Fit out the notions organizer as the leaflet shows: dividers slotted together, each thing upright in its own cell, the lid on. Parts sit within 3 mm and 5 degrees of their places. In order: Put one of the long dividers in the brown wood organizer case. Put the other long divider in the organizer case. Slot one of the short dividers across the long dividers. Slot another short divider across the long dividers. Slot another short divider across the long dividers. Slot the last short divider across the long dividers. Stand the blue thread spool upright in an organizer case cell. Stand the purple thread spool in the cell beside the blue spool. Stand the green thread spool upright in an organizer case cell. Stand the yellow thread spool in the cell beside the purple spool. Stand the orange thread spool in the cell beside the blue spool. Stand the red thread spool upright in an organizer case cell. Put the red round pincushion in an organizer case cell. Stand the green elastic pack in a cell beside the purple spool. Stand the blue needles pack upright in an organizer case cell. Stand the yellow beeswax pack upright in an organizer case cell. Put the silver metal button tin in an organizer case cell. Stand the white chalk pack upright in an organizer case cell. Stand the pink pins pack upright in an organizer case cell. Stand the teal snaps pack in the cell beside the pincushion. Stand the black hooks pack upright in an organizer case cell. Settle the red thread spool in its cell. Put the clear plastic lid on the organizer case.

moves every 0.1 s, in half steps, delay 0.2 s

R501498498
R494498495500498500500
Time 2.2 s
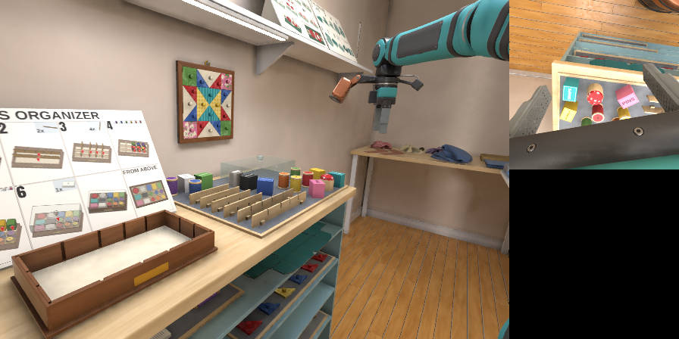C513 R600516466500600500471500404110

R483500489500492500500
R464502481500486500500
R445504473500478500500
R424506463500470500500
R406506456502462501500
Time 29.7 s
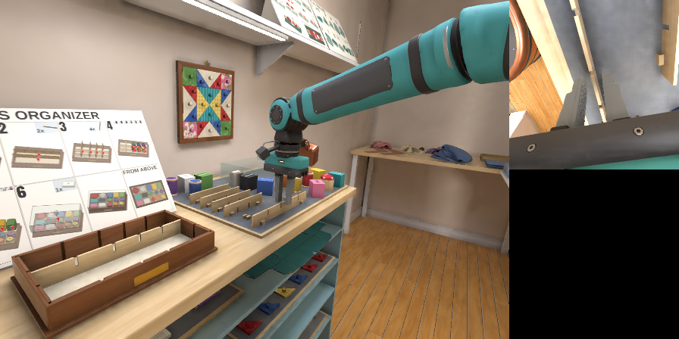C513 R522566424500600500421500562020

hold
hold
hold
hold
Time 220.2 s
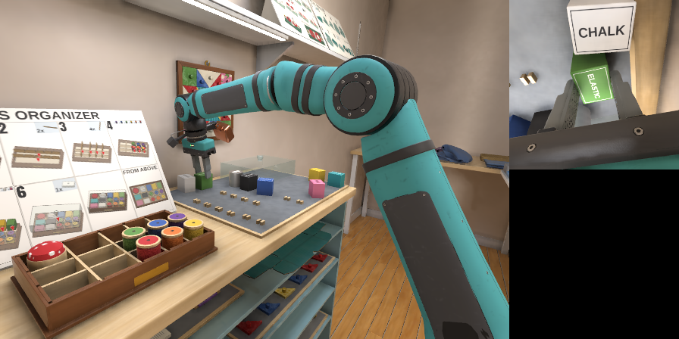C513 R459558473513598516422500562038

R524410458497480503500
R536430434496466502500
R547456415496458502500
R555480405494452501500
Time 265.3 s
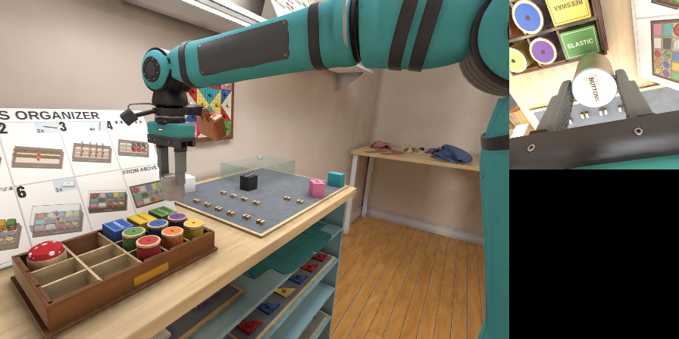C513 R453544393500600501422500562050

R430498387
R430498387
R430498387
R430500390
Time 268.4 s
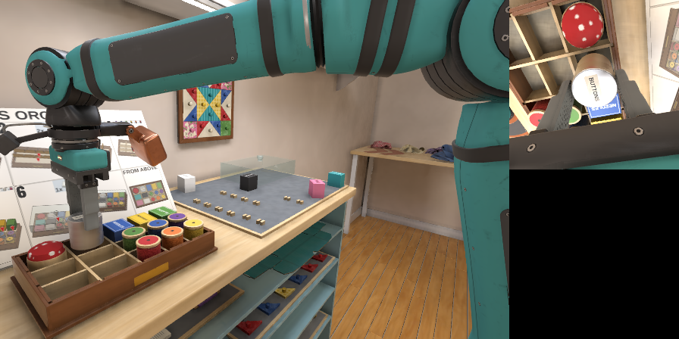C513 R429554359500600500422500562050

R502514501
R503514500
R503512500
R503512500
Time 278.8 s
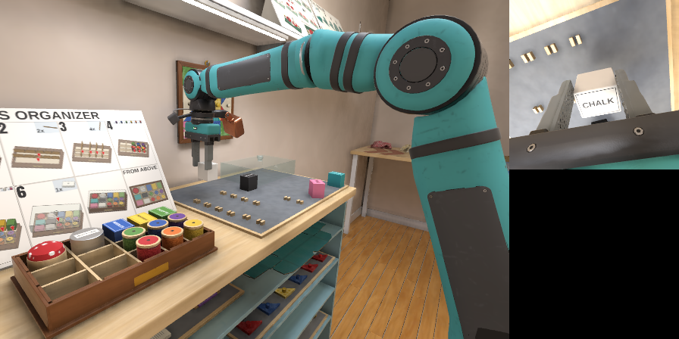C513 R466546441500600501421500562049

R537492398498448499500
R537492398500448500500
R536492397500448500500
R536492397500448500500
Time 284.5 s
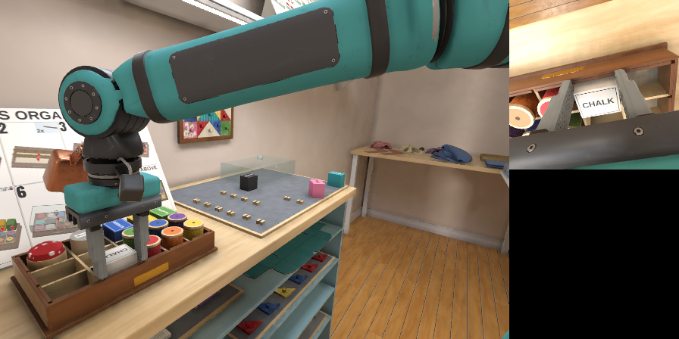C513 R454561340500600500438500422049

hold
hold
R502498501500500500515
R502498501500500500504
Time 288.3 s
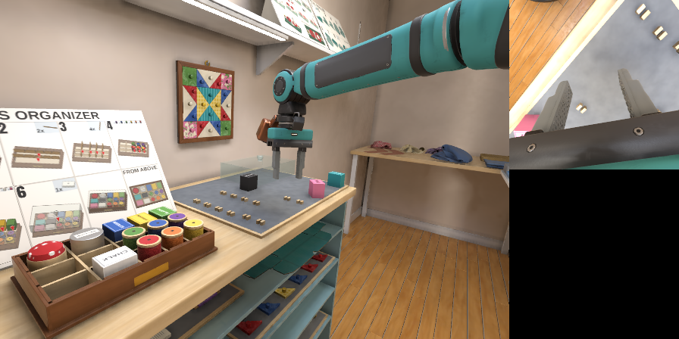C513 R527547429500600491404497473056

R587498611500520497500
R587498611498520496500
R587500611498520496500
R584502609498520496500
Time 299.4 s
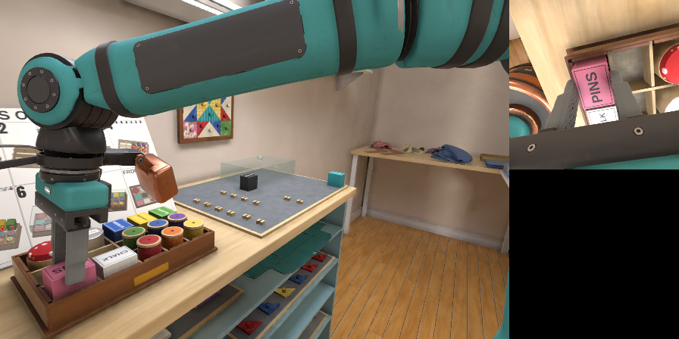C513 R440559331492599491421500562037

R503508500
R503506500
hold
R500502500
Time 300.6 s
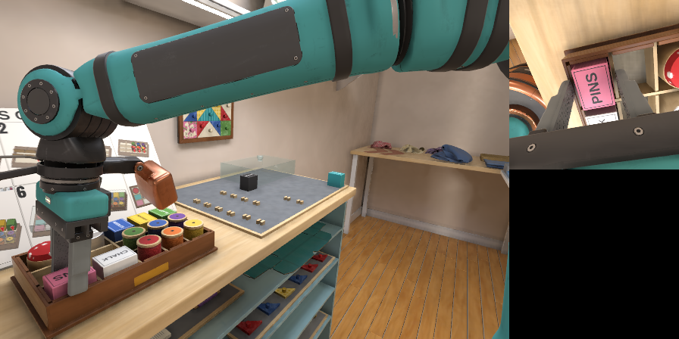C513 R440562331493599491421500562050

hold
R500484500
R502470501
R505448504
R511434512
R530434535
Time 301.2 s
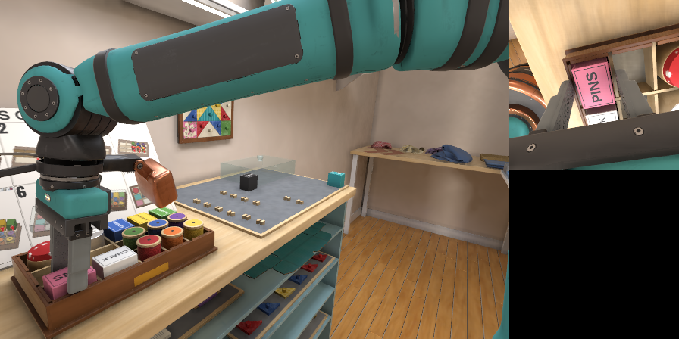C513 R440558331493599491421500562050

R553444562501502498500
R572466586
R583480597503500500505
R586490603503500500500
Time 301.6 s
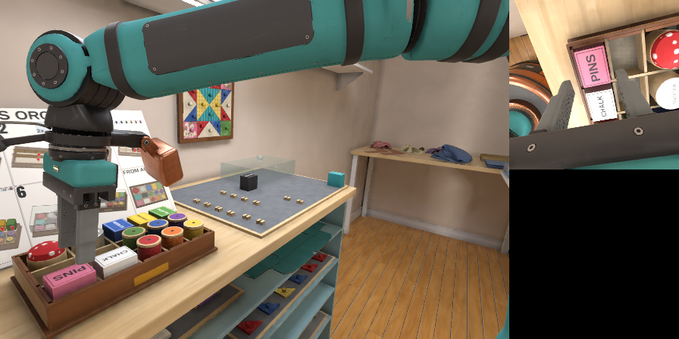C513 R445550338493599491422500562050

R588494604
R588496604503500497497
R588496604
R588496604
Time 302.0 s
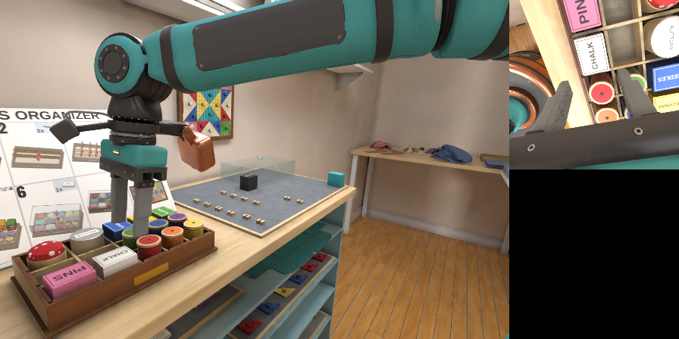C513 R458549353493599492422500562052

R588496604504502498500
R588496604
R589494602504502498500
R589496602503500497505
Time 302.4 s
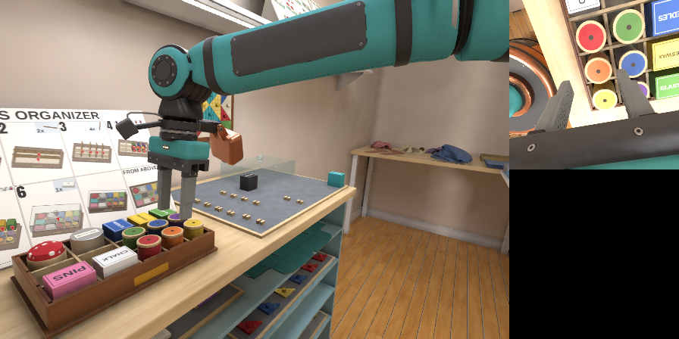C513 R471549368494600492422500562052

R588496604503500497503
R588496604
R588498604504500498500
R589498602
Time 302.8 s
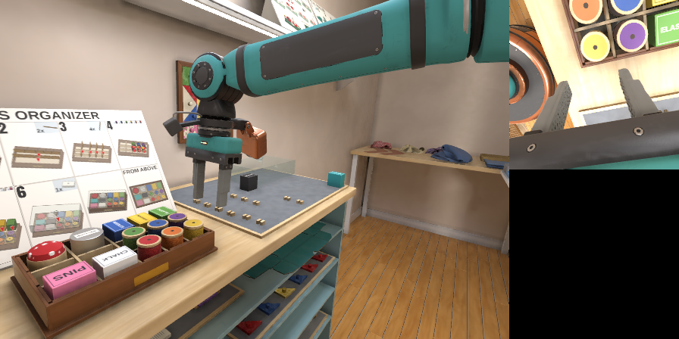C513 R483548382495600493422500562055

R589498602
R589496602
R588496604503502497505
R588498604
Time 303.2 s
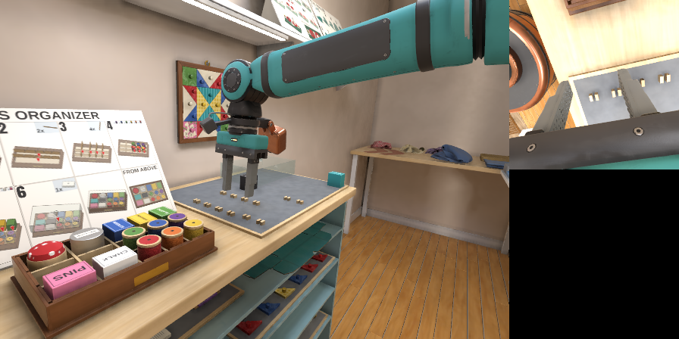C513 R496548397495600494422500562055

R590498605503502497497
R591498604504500498500
R590496605504500498500
R590496605
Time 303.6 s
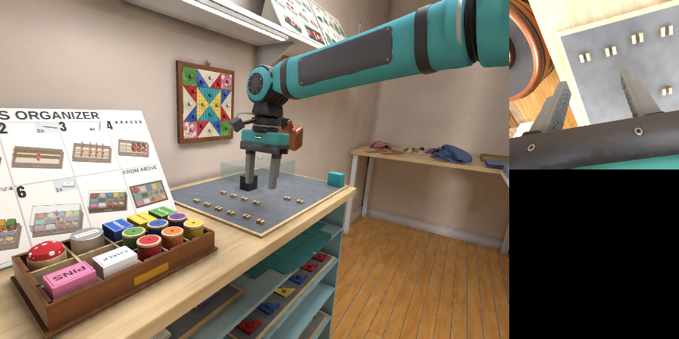C513 R509548413496600494422500563057

R590496605
R588498604503500497500
R588498604503500497505
R586496603
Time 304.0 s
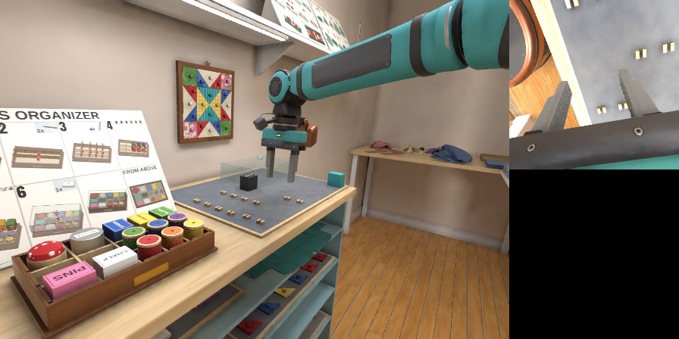C513 R522548428496600495422500563057

R589496602504500498500
R588496604
R588496604504502498500
R588496604
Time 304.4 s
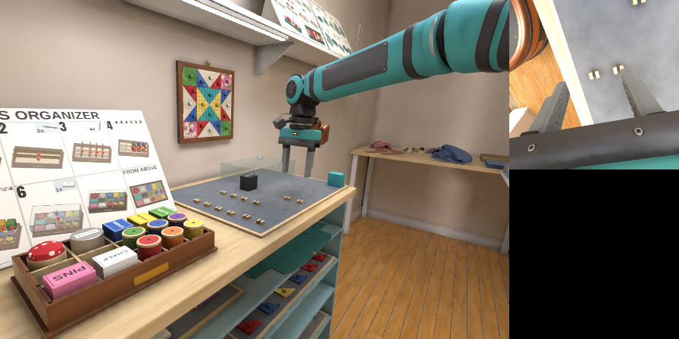C513 R535548443497600496422500563062

R590496605503502497500
R590496605503500497500
R588496604
R588496604504500498500
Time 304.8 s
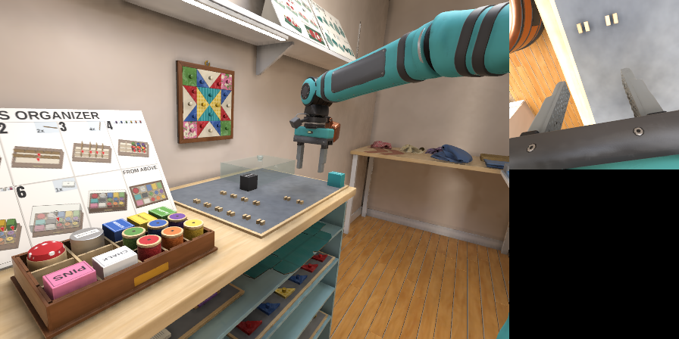C513 R550547461498600497423500564062

R586496603
R586496603504500498500
R586496603503500497504
R586498603503500497500
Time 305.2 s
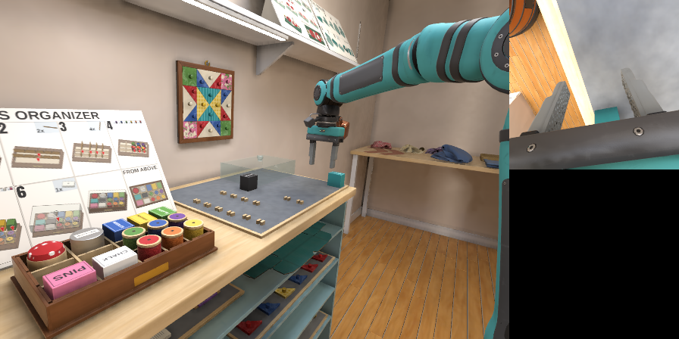C513 R562547475498600498423500563062

R586502600
R575514585503500497497
R559530567
R537540541
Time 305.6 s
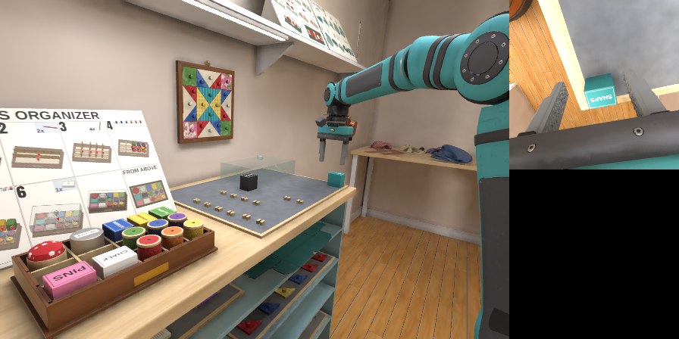C513 R574547490499600499423500564064

R519542521
R508530506
R504516501
hold
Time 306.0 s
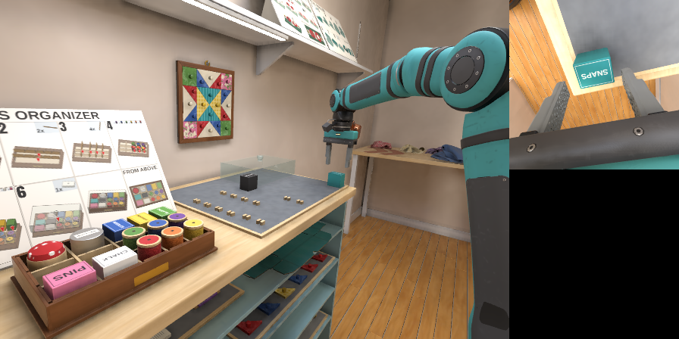C513 R580553497500600499423500563063

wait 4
R501496496
hold
hold
R501504496
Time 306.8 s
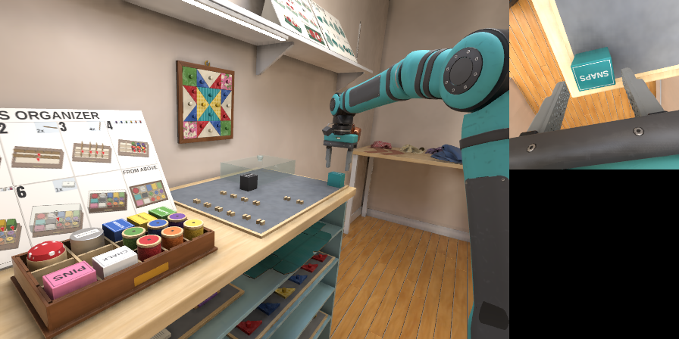C513 R580554497500600500423500563063

R500512497
R500524497502500501500
R500532497
R500532497
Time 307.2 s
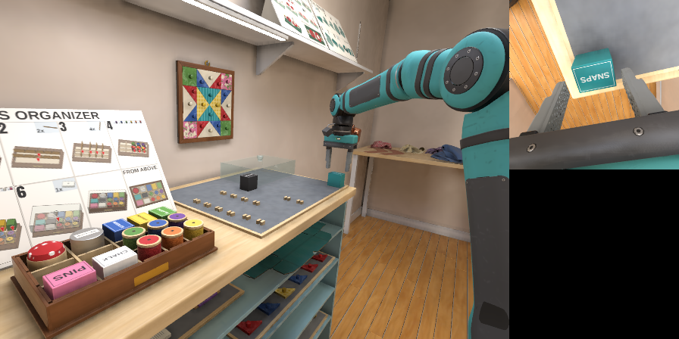C513 R580557497500600500423500563063

R503528497
hold
R501508498
hold
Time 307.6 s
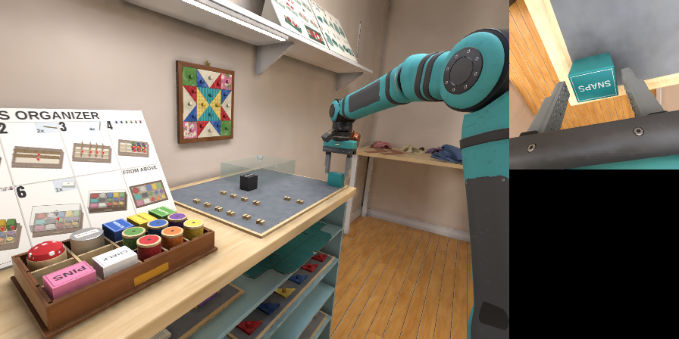C513 R580561497500600500423500563063

hold
hold
hold
R503498497500500500481
hold
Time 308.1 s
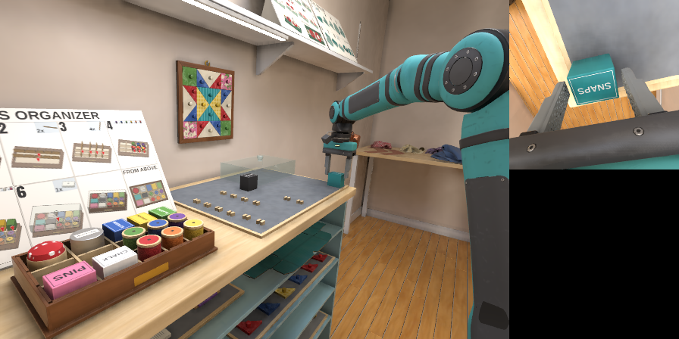C513 R580561497500600500423500563063

hold
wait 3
R500484497
R500468497
R501444496
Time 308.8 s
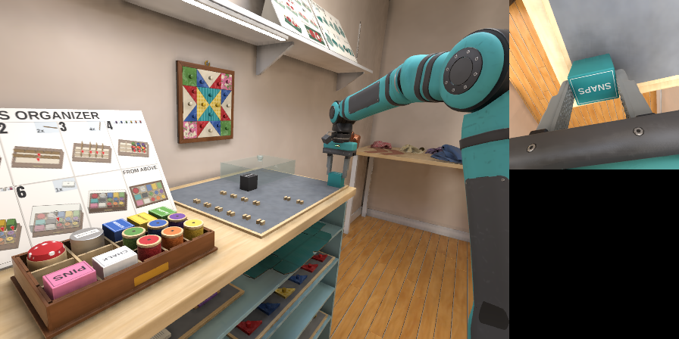C513 R580561497500600500423500563049

R499424494
R487412479500496500500
R469412462500490500500
R444432436500482500500
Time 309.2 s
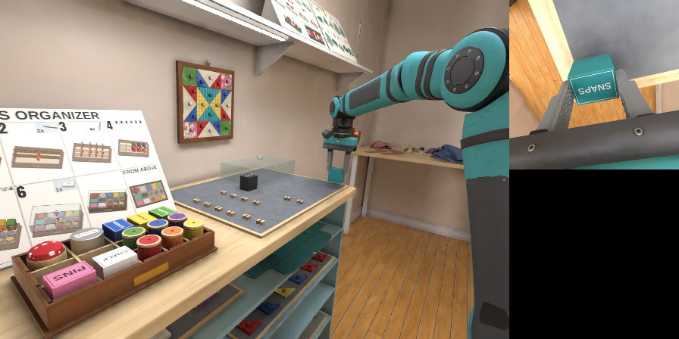C513 R580554496500600500423500563049

R427458416500478500500
R414482403500474500500
R411492398500472500500
R409496396500472500500
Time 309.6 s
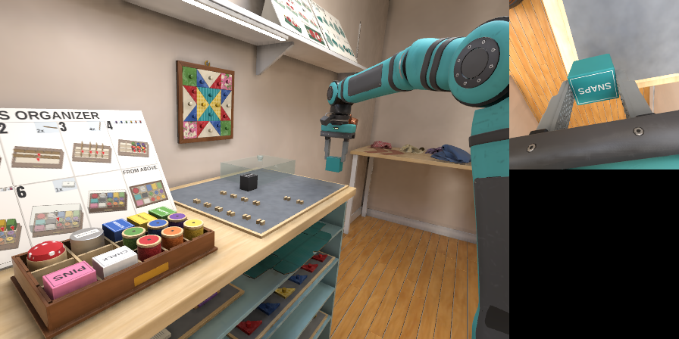C513 R572545488500600500418500557049

R408494395499470502500
R408494398499472502500
R408494398499472502500
R409496396499472502500
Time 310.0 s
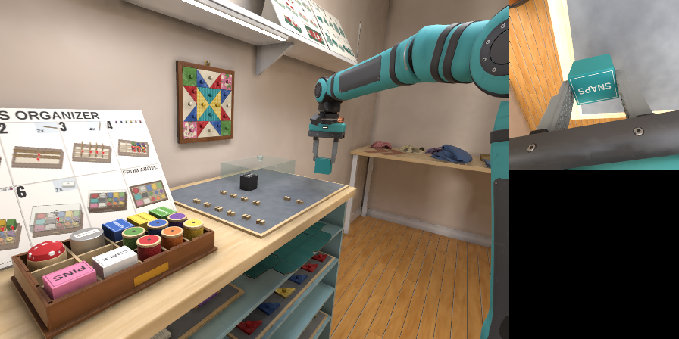C513 R558544473501600501410500544049

R409496396499470502500
R408498395500470503500
R408498395500470503500
R406498397502472501500
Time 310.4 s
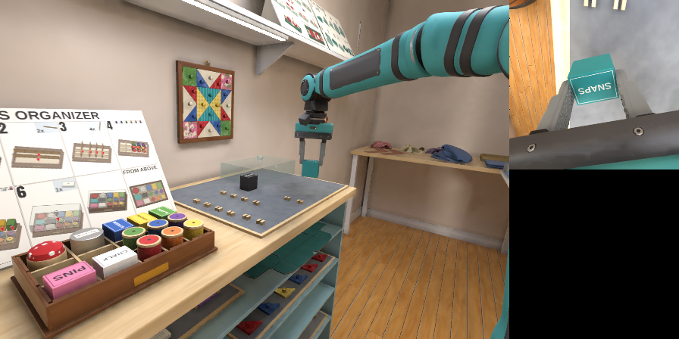C513 R544544458501600500405500530049

R408498398500472500500
R408498398500472500500
R408498398499472502500
R406498397499472502500
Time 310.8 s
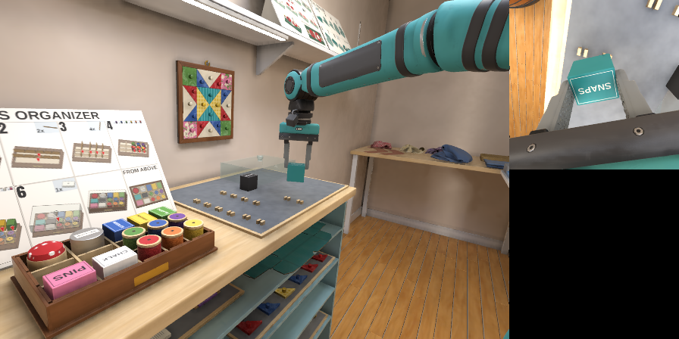C513 R528544442501600501401501513049

R406496397499472502500
R406498397499470502500
R406500397499470502500
R406498397499470502500
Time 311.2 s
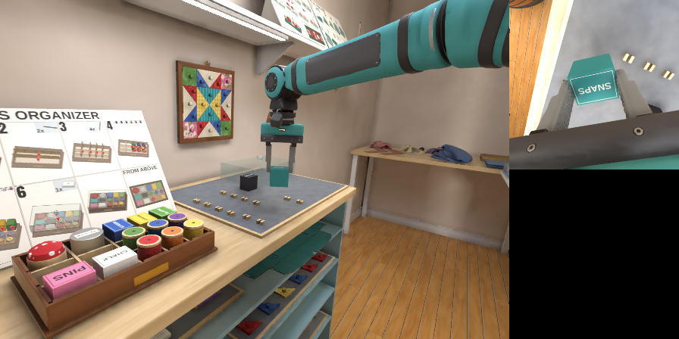C513 R514544427501600501400501499049

R406496397499472502500
R406496397499472502500
R408496398499472502500
R408496395499472502500
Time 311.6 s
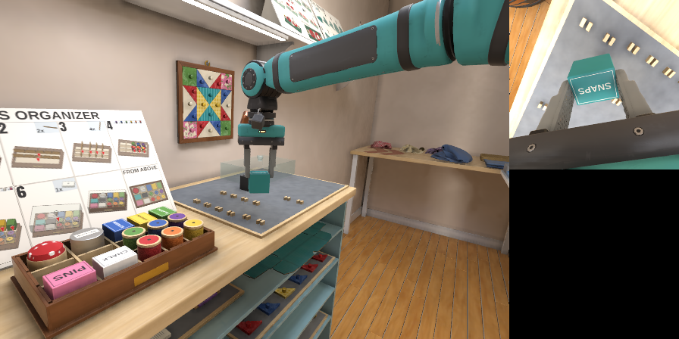C513 R500544412501600501401501483049

R408496395499472502500
R408496395499472502500
R406498397499470502500
R406496397499470502500
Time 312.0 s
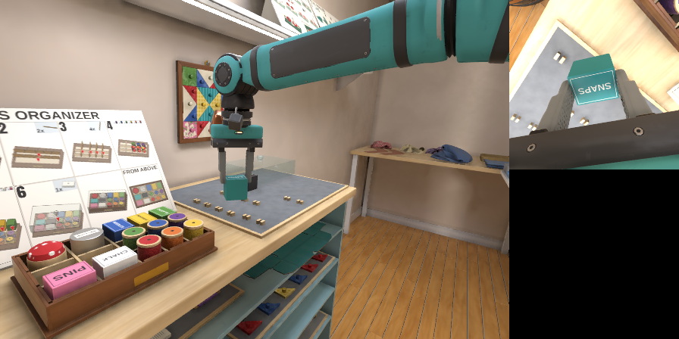C513 R487544399501600500404501471049

R406496397499470502500
R406496397499472502500
R405498395499472502500
R405498395499472502500
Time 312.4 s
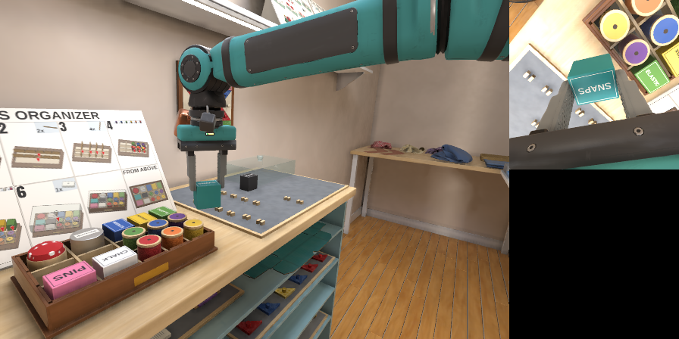C513 R472544382500600500411501454049

R405498395499472502500
R406498397499472502500
R408496398499472502500
R408496398499472502500
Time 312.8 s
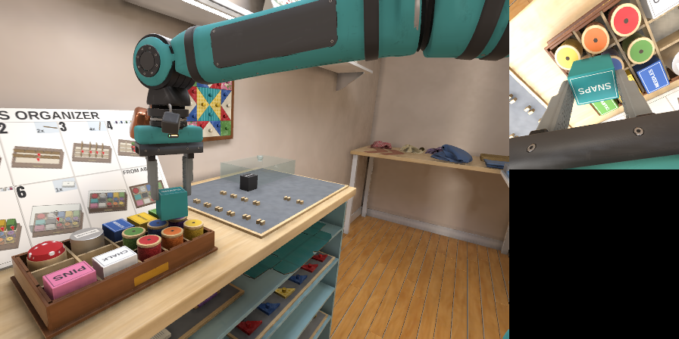C513 R459544369500600500418500443049

R407496399499470502500
R407498399500470500500
R408500401500472500500
R419512412500476500500
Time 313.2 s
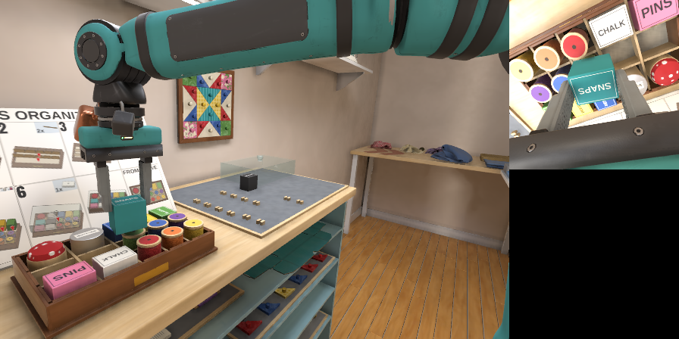C513 R443544352500600501428500430049

R435522428499480502500
R457532454
R478536474
R492528491
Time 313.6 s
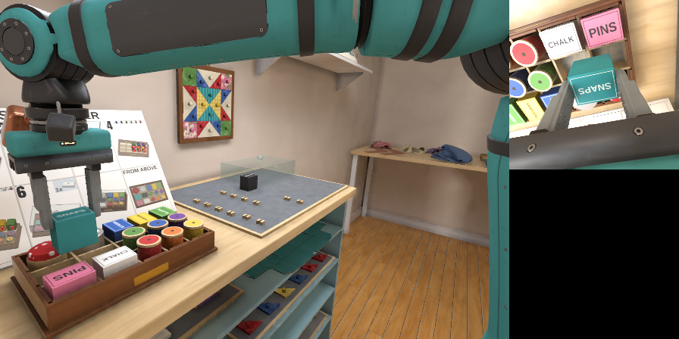C513 R433546341500600501436501423049

hold
hold
hold
hold
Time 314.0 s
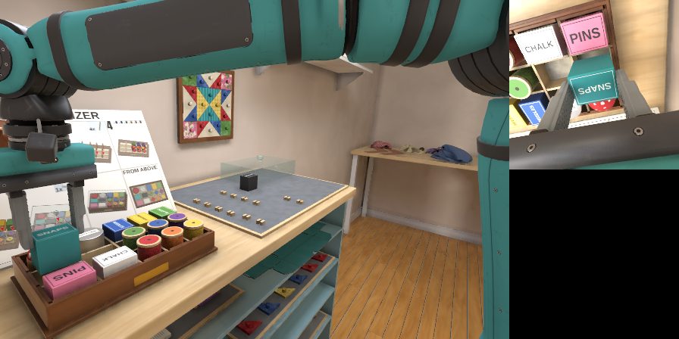C513 R431550339500600500438500422049

hold
hold
R502498501
hold
R503498503
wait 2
R502500501
R501506498
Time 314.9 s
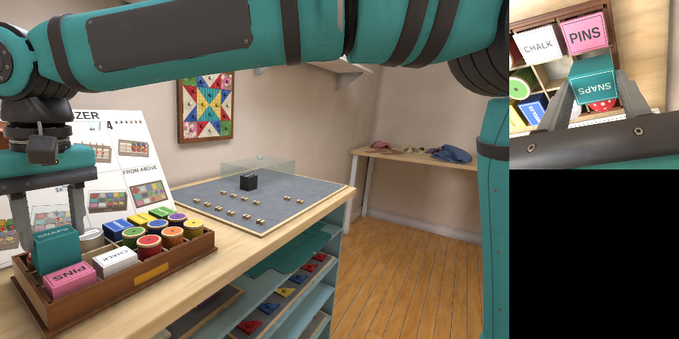C513 R431551339500600500438500422049

R501510498
R503512497
R503514500
R503514500
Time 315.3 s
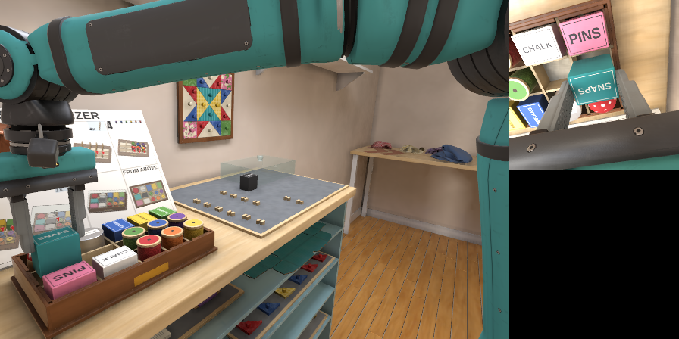C513 R431552339500600500438500422049

R503514500
R503514500
R503514500
R503514500
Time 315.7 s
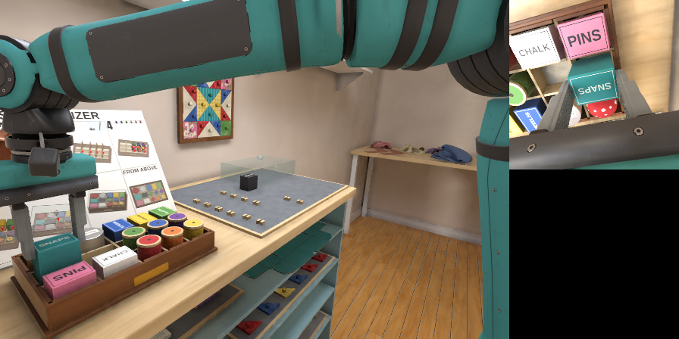C513 R431555339500600500438500422049

R503514500
R503514500
R502514501
R502514501
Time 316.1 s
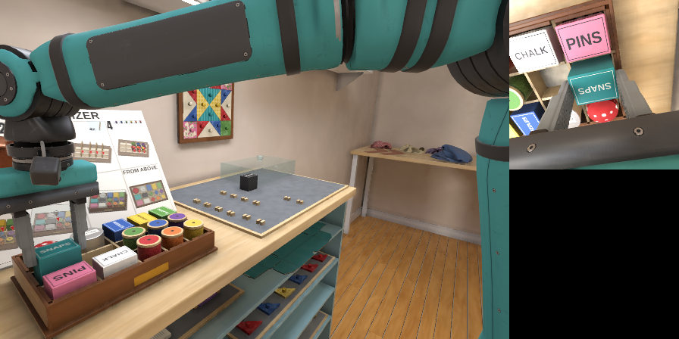C513 R431557339500600500438500422049

R502514501
R502512501
R500510500
R500508500
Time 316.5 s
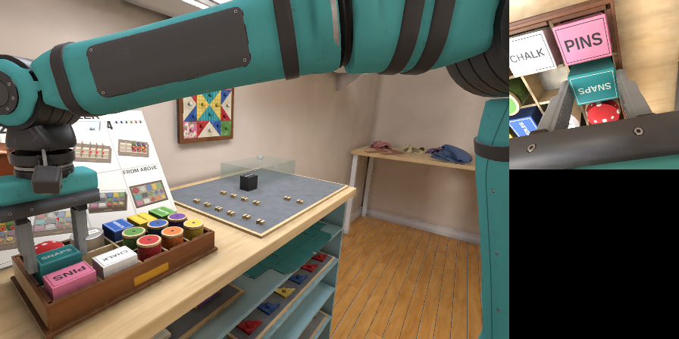C513 R431560339500600500438500422049

R501508498
R503506500
R503504500
R503502500
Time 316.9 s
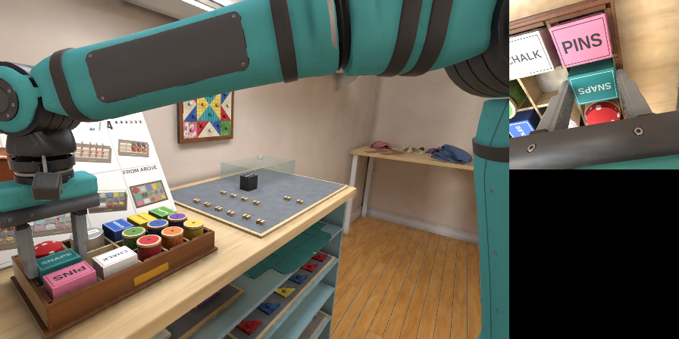C513 R431561339500600500438500422049

hold
R503502500
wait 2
R502500501500500500514
R502500501500500500511
hold
R503496500
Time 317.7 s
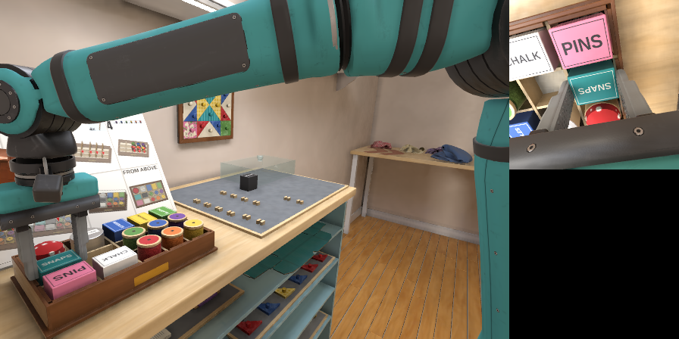C513 R431562339499600500438500422062

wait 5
R502484501
R502470501
R505448504
R510434510500504500503
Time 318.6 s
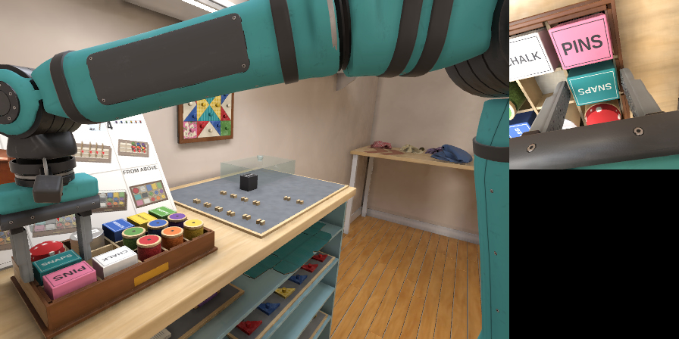C513 R431561339500600500438500422060

R525434536500514500500
R540444564500526500494
R556460593500534500500
R564474605500540500500
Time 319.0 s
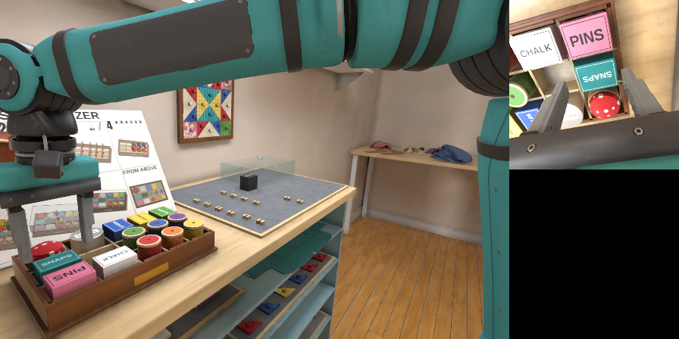C513 R433552343500600500434500425057

R569484611500542500500
R570490613501544498500
R570492613501544498500
R569492614501544498497
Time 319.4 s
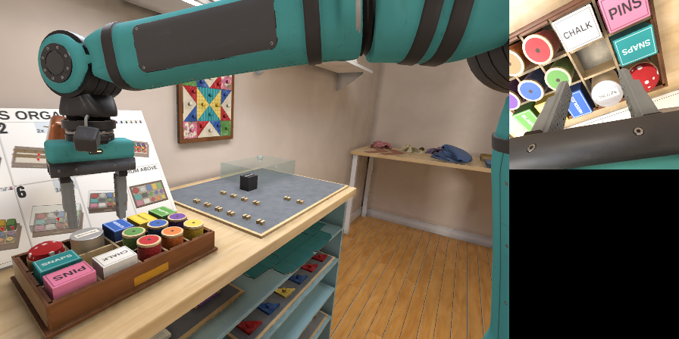C513 R443549359499600500420499441057

R569494614500542500500
R569494614500542500500
R570494613501542498500
R570494613501544498500
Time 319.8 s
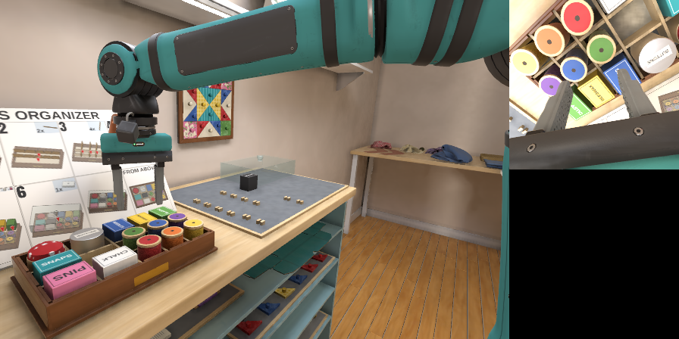C513 R453548376499600499408499460054

R570494613503544500500
R569494614503544500503
R568494616503542500500
R564496618501540498495
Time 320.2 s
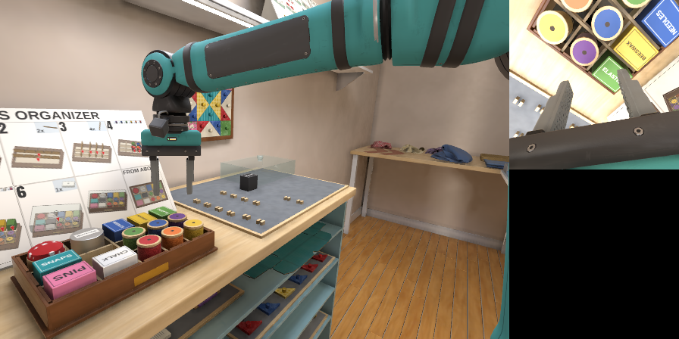C513 R463547392499600500402499482057

R558496621501538498500
R554498623501538498500
R550498625501536498500
R549498623501534498500
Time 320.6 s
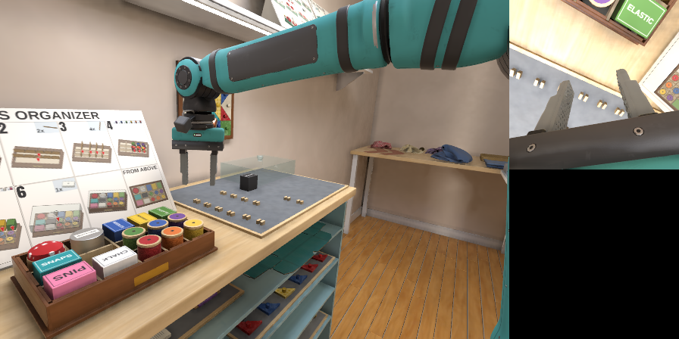C513 R472547408499600500400499500052

R547496625501534498500
R547498622501534498500
R546496624502534501500
R547498622502534501500
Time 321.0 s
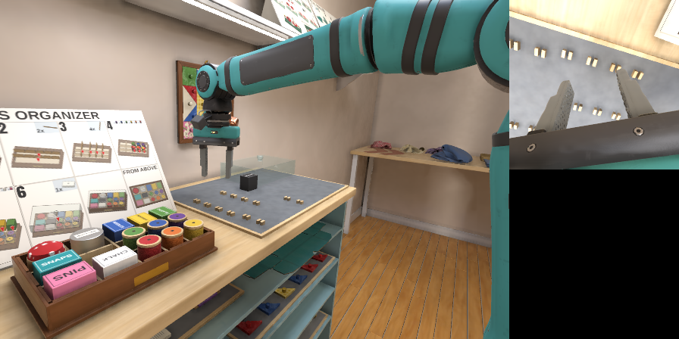C513 R480547429500600500402500521052

R547498622502534501500
R548498620501534498500
R548498620501534498500
R548496620501534498500
